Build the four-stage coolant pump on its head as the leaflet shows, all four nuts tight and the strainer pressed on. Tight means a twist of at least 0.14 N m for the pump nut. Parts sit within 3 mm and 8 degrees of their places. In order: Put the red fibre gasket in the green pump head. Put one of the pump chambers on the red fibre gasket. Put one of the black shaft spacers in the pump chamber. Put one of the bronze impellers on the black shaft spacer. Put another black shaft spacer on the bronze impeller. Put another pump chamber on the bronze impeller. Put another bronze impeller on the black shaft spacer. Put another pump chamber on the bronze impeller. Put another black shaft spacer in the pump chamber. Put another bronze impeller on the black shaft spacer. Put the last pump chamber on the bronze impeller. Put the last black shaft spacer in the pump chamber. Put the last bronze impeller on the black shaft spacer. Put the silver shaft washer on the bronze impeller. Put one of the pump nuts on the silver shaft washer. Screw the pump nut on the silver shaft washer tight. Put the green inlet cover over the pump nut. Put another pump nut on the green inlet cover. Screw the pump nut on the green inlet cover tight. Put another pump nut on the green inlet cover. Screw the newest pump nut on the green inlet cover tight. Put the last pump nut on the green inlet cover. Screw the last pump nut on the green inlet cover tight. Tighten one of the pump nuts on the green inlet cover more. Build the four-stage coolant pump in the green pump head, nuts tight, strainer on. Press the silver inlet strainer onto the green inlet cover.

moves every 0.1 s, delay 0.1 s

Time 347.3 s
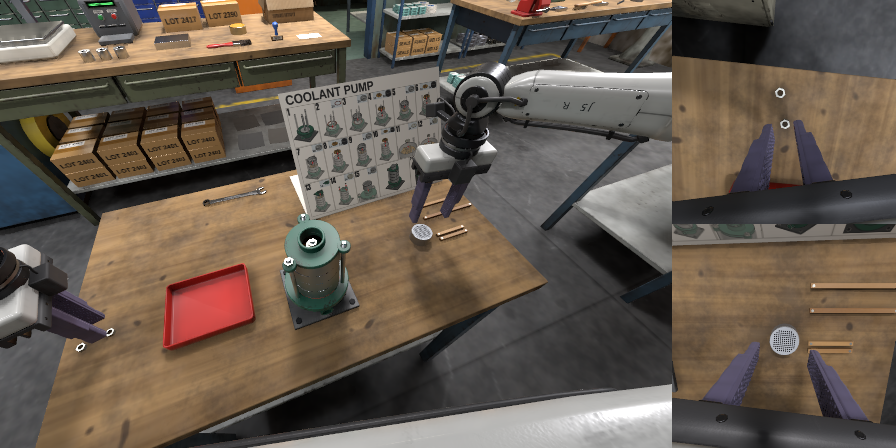C550 R552609345501600500598499521064e607529295 L392622288500600500444500583027e363536221 E493550

R487479492500520500500 L500506501
R484473490500525500489 L500507501500500500497
R481470489500527500500 L500507501
R480470489500528500490 L500507500500500500493
R481470488499528500500 L500508500
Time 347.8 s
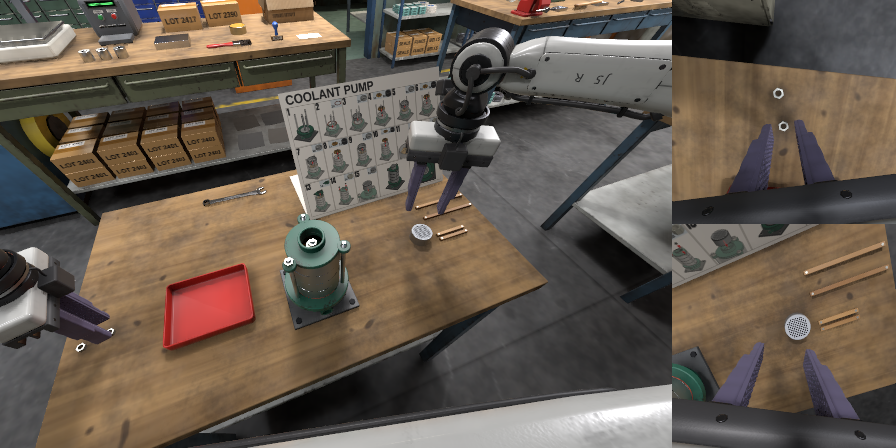C550 R545596340501600501598499482053e605523296 L392625289500600500444500583024e363537223 E493550

R482471487499528500496 L500508501
R481474485500528500500 L500507501
R478478484500528500497 L500506500
R474486483500527500500e484484504 L500505500500500500503
R470494482500525500497 L500504500e500497503
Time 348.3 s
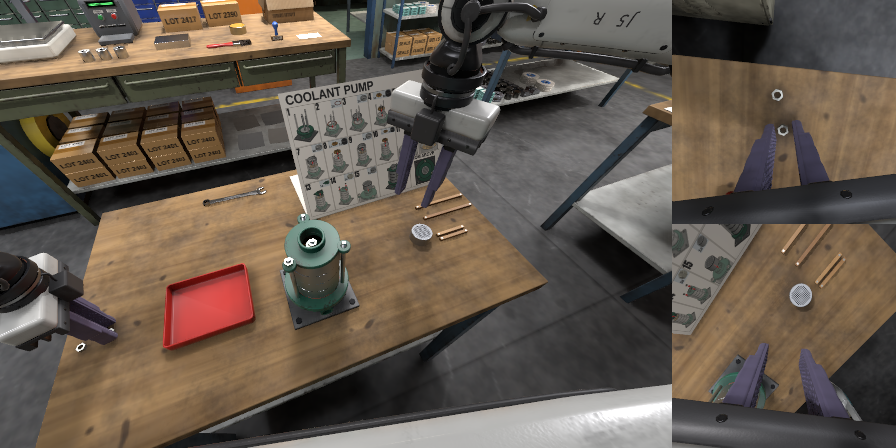C550 R534581333501600500575499434041e600515297 L392629289500600500444500583023e363537224 E493550

R468498480499525501500
R468499479499526501497
R468500480500525500500 L500500500500500500503
R468499481500525500500 L500500500500500500496
R468499481500525501500
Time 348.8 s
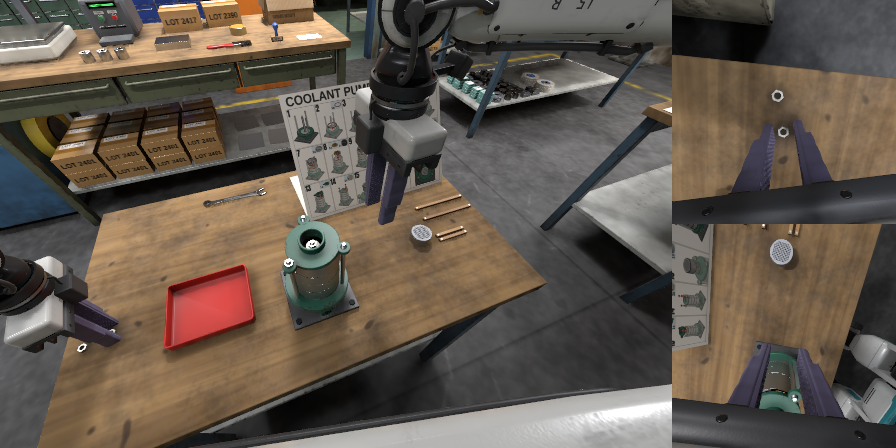C550 R516581322501600500535499406035e588509301 L392631289500600499444500583026e363537225 E493550

R468500482500525501494
R468500481500526501500 L500500500500500500506
R468500481500526501500e471488499 L500500500
R468500481500525500500
R469500481500524500496
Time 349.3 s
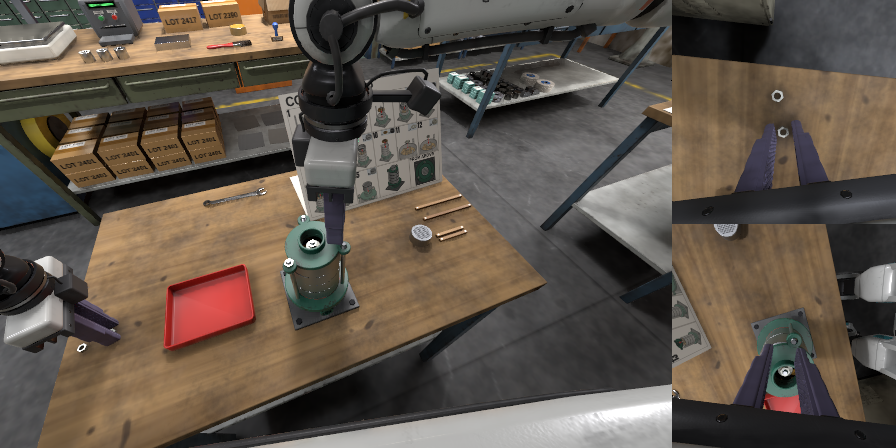C550 R498580311500600499487500401029e572503303 L392630289499600499444500583022e363537225 E493550

R472501482500521501500
R476504485500518501500
R481505489500513501500
R486504492500508501500
R493502496500504500500
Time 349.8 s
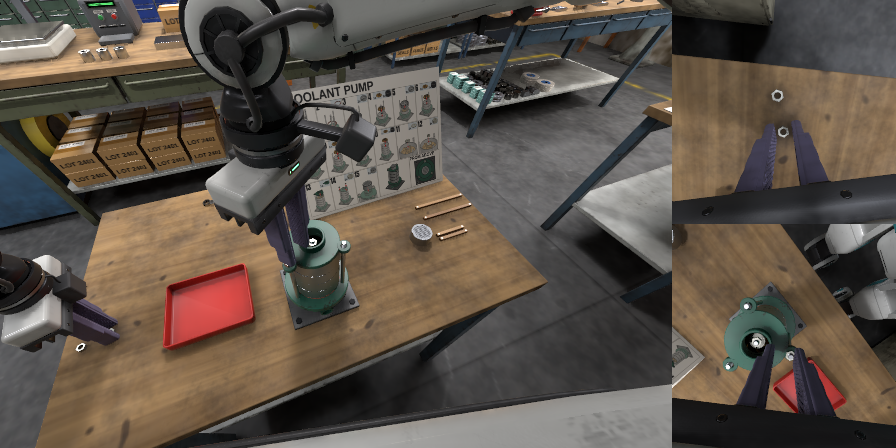C550 R483581302500600500450500413025e556499302 L392630289500600500444500583022e363537225 E493550

R498501499500501500503
hold
hold
R500500500500500500496
hold
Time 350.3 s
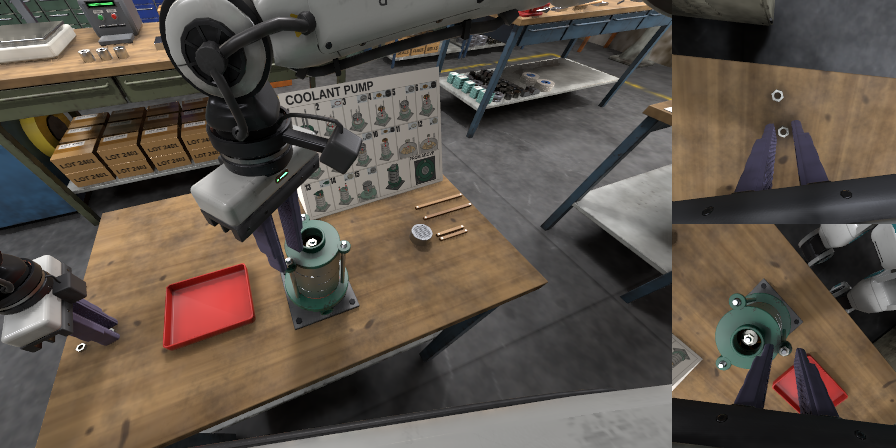C550 R482582301500600499449500414028e555499302 L392630289500600499444500583022e363537225 E493550

hold
R501502500500500500504
R501505500 L501499500
R500507500
R500508500
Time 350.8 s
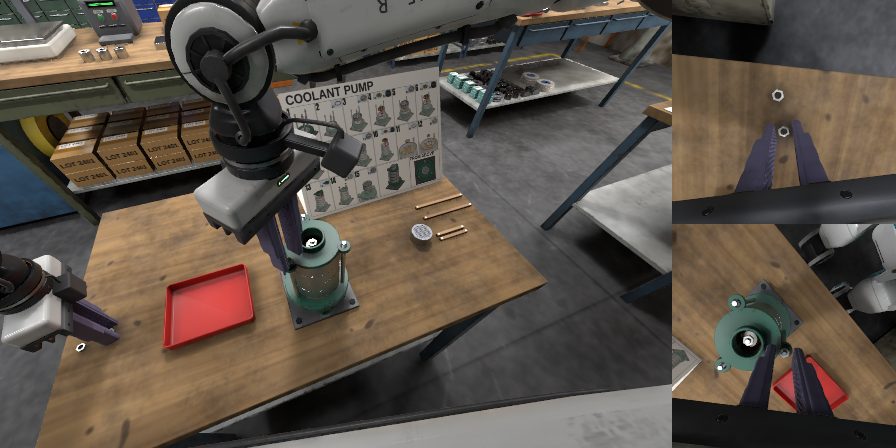C550 R482583301500600500448500414022e555499302 L392630289500600499444500583022e363537225 E493550

R500507499
R501506499
hold
hold
R500500500500500500485 L500500500500500500488
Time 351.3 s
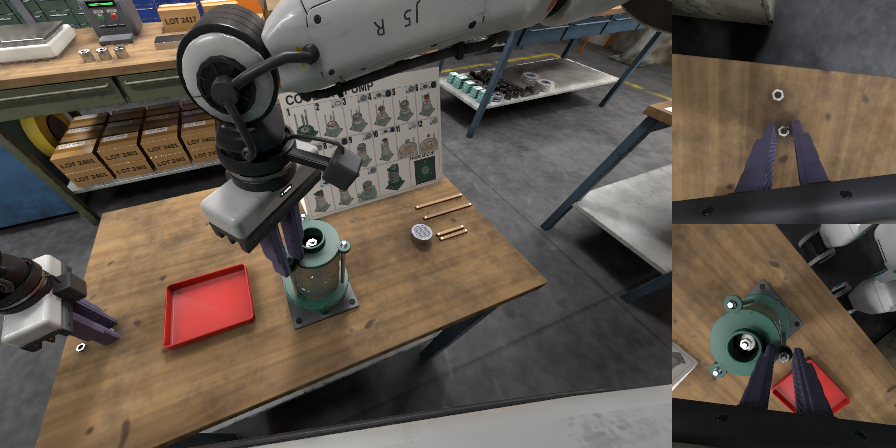C550 R482586301500600499448500414022e555501302 L392630289500600499444500583022e363537225 E493550

hold
hold
hold
R500500500500499500500
R500500500500493500500
R500500500500485500500 L500500500500500500497
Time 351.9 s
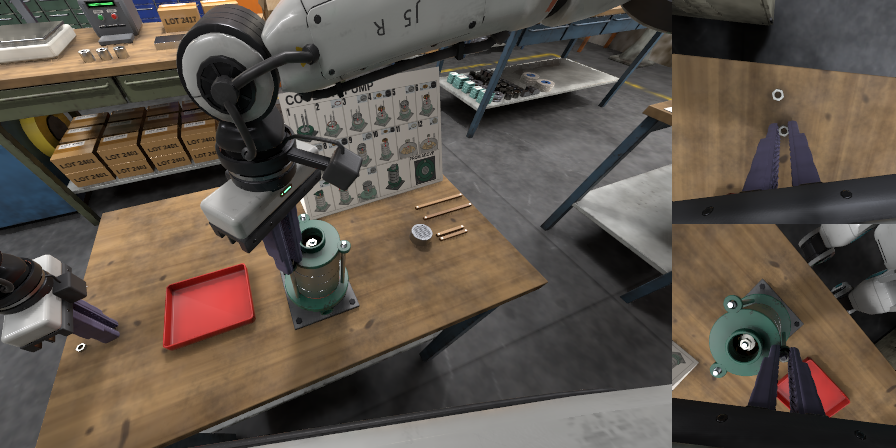C550 R482586301500600499449500414012e555501303 L392630289500600500444500583012e363537225 E493550

R500500500500473500500 L500500500500500500506
R499500500500461500500e502508504
R499500500500456500500
R499500500500456500500
R499500500499456500500
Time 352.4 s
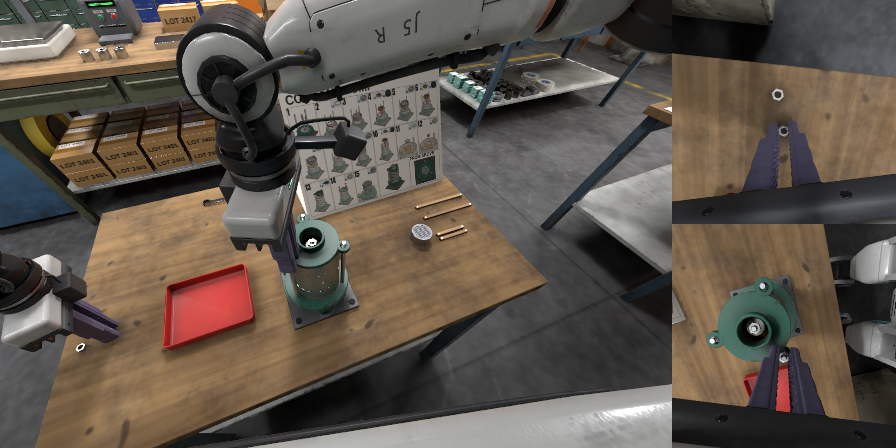C550 R482586301501600500511500401012e556506305 L392630289500600499444500583012e363537225 E493550

R499500500499456500500
R499500499499456500500e501508503
R499500499500456500500 Le500497501
R499500499500456500500
R499500498499456500500
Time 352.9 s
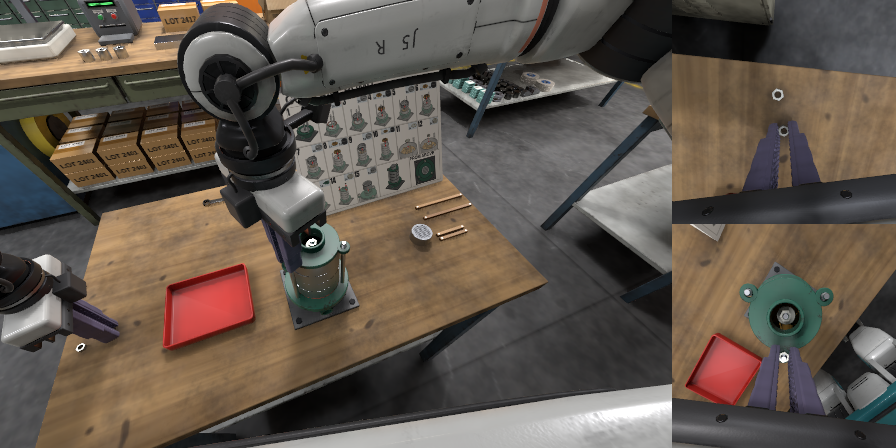C550 R482587302501600501581499441012e556511307 L392630289500600499444500583012e363537225 E493550

R499500498499456500500
R500500498499456500500
R500500498499456500500
R500500498499455500500
R501500498499455500500
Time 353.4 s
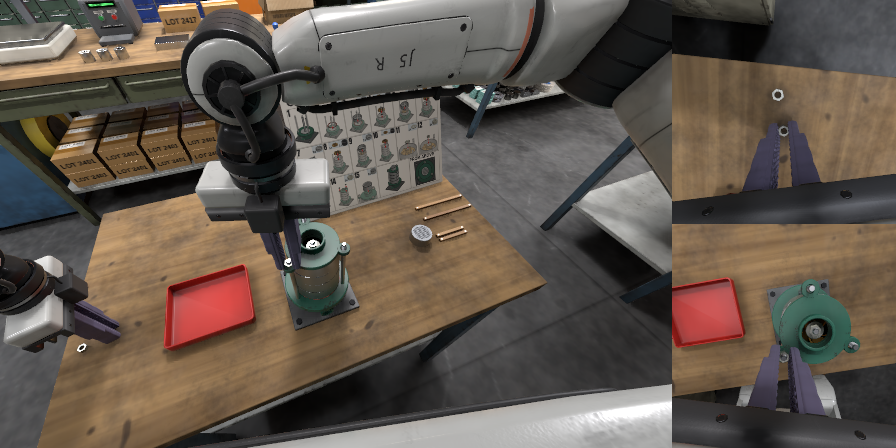C550 R482587302501600501599499513012e557516308 L392631289500600499444500583012e363537225 E493550

R501500498499456499500
R502500498500456499500
R502500498500459499500
R502500498499475499500
hold
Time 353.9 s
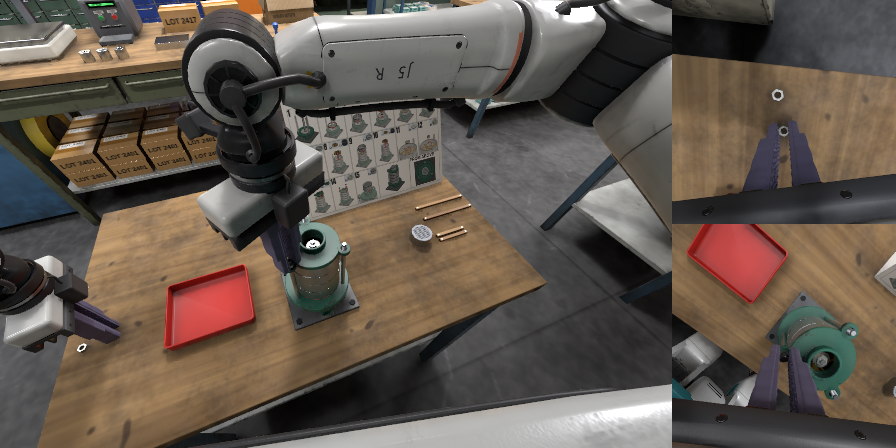C550 R482587302500600501558499582012e557520310 L392631289500600499444500583012e363537225 E493550

R503500499500499499500
hold
hold
R503500499500500499515
R503500499499500499511
hold
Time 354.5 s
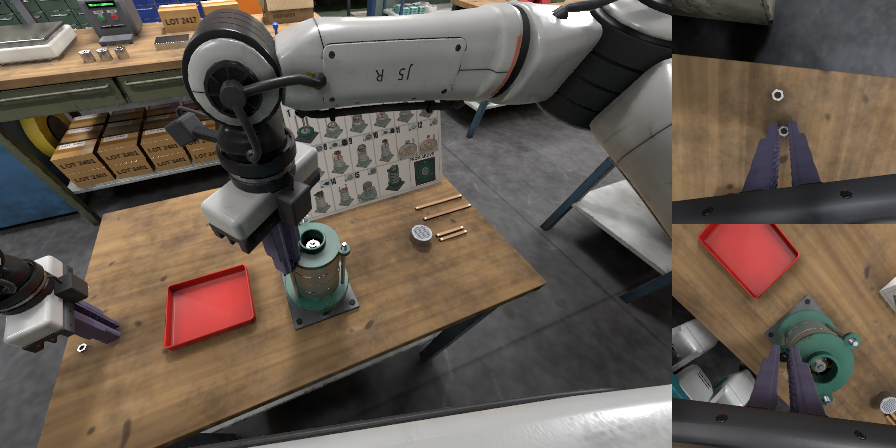C550 R482587302500600501551499586021e557521310 L392631289500600499444500583012e363537225 E493550

hold
R500500500
hold
R500499500
R500491500
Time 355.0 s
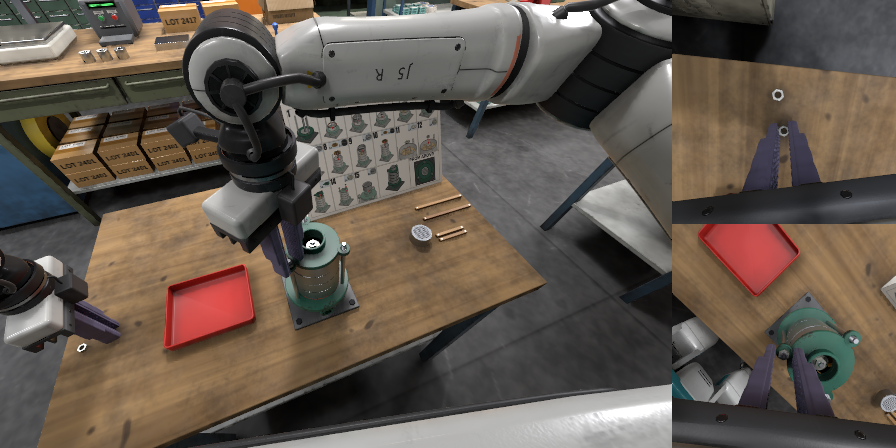C550 R482586302501600500551499586023e557521310 L392631289500600499444500583012e363537225 E493550

R502484501501501500503 L500499500
R512485507500504500500e512489497 L500492500
R523489514500507500507 L501482500
R531494519500509500500 L502473500
R534498521500510500512 L504467501500499500500
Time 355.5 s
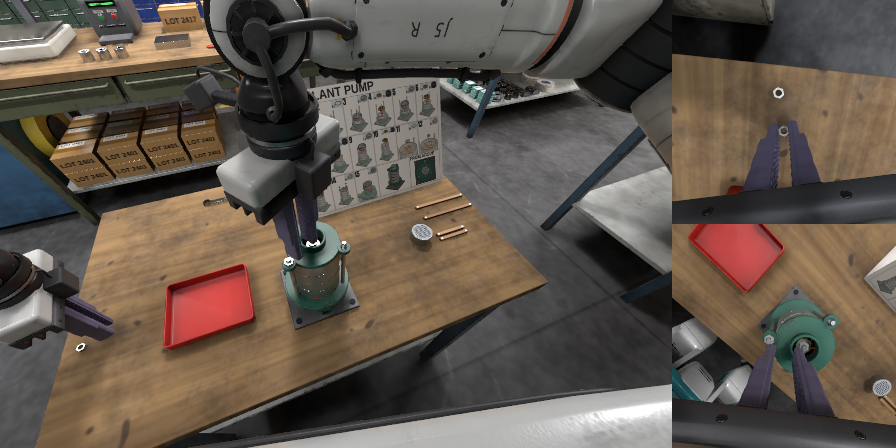C550 R491579307500600501559499581030e566516309 L393622289499600500444500583012e363536223 E493550

R536501523500510500500 L511470504500493500500
R537501523500510500504 L518474507500486500500e501491514
R537501523500510499500 L524477509499481500500
R536502523500510499504 L529478511499478500500
R536502523500510500500 L531480511500477500500e505487528
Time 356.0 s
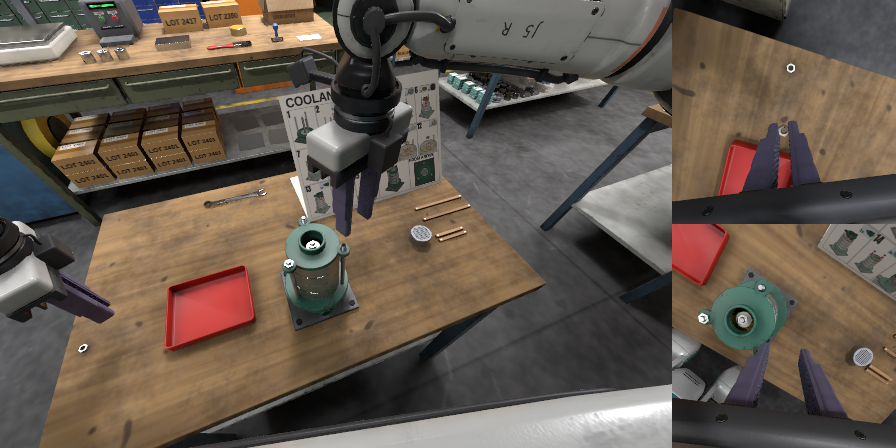C550 R509581318500600501572499569043e582519306 L402610292499600500426500567012e363534227 E493550

R535502523500510500504 L532479511500477500500
R533507521500510499500 L533479512500477500500
R531514519500511499504 L532480513500477500500e511484530
R529521518500511500500e519512491 L531480513500477499500
R528525517500511500504 L532479512500477499500
